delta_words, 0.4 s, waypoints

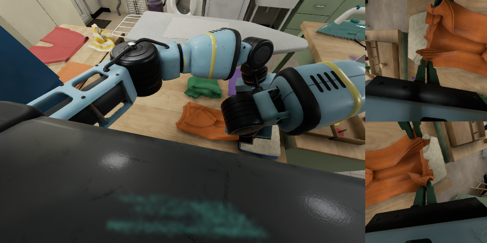R 237 395 153, 55 82 12, 81 -49 -32, 5. L 284 394 269, 43 87 -27, -81 50 32, 6. Base. Head 12 63. Camera 1320, 0 89 46, 100 0 0

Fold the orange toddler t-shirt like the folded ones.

R left 34 up 6 away 9 tipnear 1 tipright 2 close 1 L left 33 up 6 away 9 tipnear 1 tipright 2 close 1 B500500500 E501500
